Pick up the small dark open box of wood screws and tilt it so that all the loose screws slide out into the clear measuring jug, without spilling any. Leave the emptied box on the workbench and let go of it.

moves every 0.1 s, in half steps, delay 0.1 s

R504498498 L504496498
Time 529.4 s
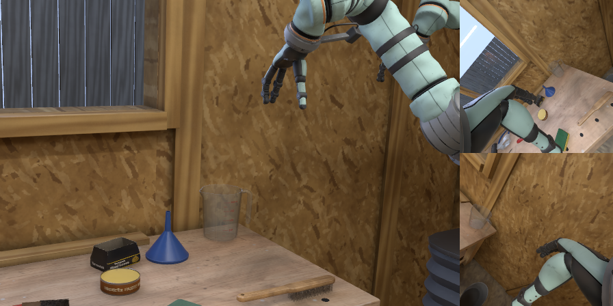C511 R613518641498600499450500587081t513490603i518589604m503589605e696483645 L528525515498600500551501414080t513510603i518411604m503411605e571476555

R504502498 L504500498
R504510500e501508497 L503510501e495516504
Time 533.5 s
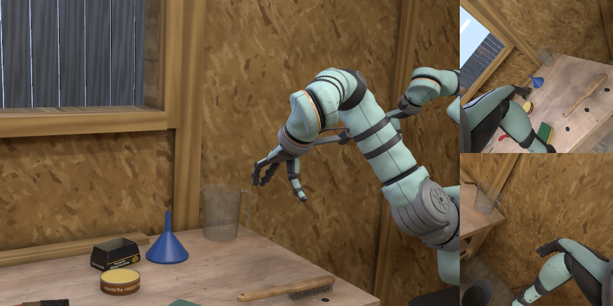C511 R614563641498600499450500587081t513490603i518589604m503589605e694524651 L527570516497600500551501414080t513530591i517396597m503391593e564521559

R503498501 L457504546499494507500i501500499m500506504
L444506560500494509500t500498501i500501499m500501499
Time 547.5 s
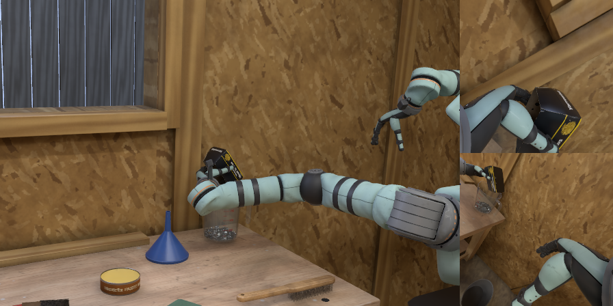C511 R613563641499600499450500587081t513490603i518589604m503589605e694524651 L497587654561476575573480434065t510505604i517428605m503426605e561588608

L506494499499500503500
L509492500494500507500
L512490501489500514500
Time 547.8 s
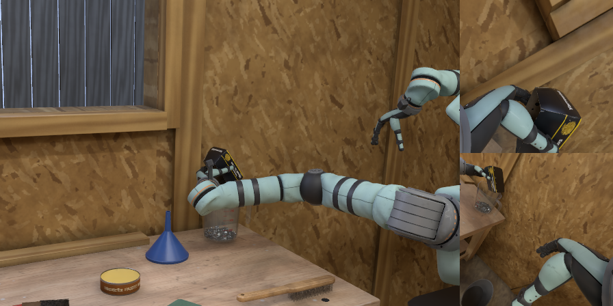C511 R613563641499600499450500587081t513490603i518589604m503589605e694524651 L497587654561477575573481434065t510505604i517428605m503426605e561588608

L513488505486500522500
L516488506483500525500
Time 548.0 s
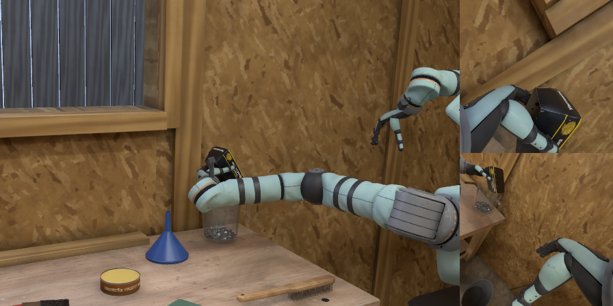C511 R613563641499600499450500587081t513490603i518589604m503589605e694524651 L498587655562483576574482435065t510505604i517428605m503426605e562588608

L519488507480500529500
L519488507478500530500
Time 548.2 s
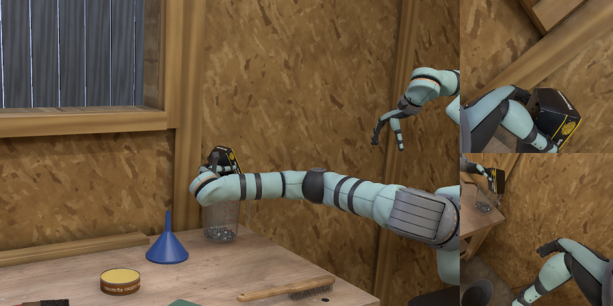C511 R613563641499600499450500587081t513490603i518589604m503589605e694524650 L500586656564494577576485436065t510505604i517428605m503426605e563587609

L519488507478500530500
L519488509480500529500
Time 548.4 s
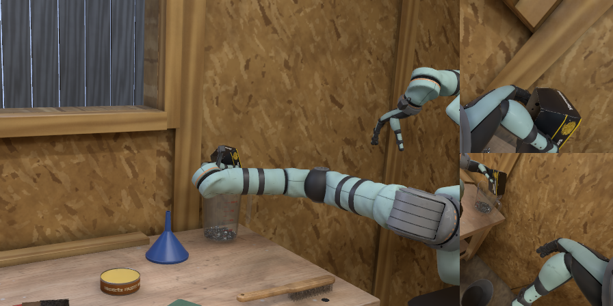C511 R613563641499600499450500587081t513490603i518589604m503589605e694524650 L501586656564504577577488437065t510505604i517428605m503426605e564587610

L519488509481502531500
L517486508479502531500
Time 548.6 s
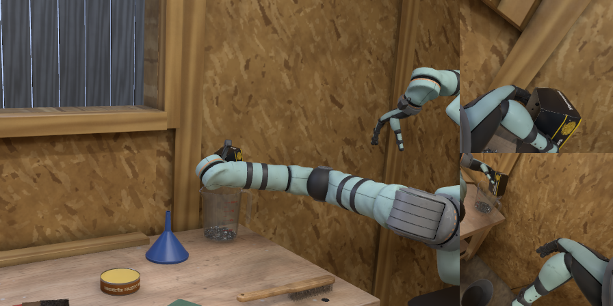C511 R613563641499600499450500587081t513490603i518589604m503589605e694524650 L503586658562521576578492438065t510505604i517428605m503426605e566586611

L518484510478500530500
L519482509480500529500
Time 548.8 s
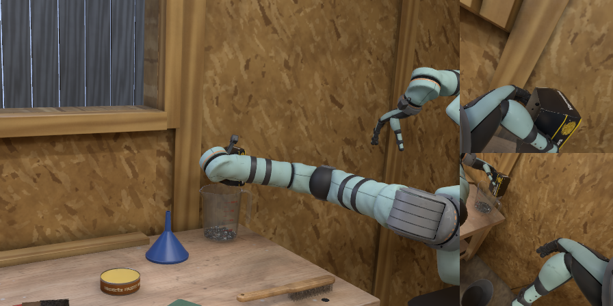C511 R613563642499600499450500587081t513490603i518589604m503589605e694524650 L505586659559534573579497438065t510505604i517428605m503426605e568586612

L522484510480500529500
L520484506478498530500
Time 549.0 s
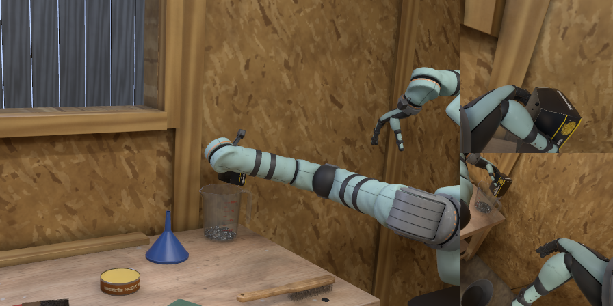C511 R613563641499600499450500587081t513490603i518589604m503589605e694524650 L506585660554546570579501438065t510505604i517428605m503426605e570585613

L517486503478496530500t503461498
L502488490478496530500
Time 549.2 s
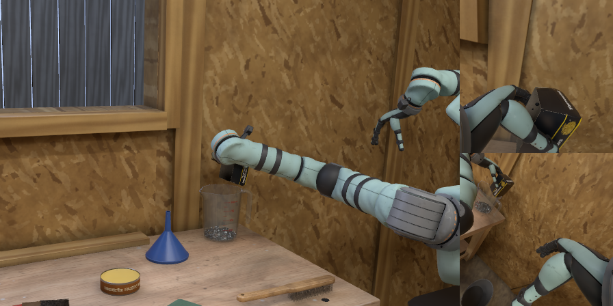C511 R613563641499600499450500587081t513490603i518589604m503589605e694524650 L508585661550555567579504439065t510505604i517428605m503426605e573585615

L487490475480496529500
L466492458479494527500
